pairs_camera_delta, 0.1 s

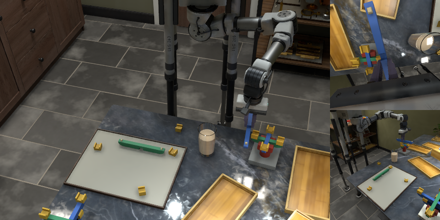R 323 52 1640, 4 74 67, -97 -14 21, 15. Base. Camera 1358, -4 -74 -68

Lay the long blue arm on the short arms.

position x=+51 y=-2 z=+11 rotation rx=+0.7 ry=+4.2 rz=+3.5 grip=-7 | base forward=+0 left=+0 turn_left=+0.0
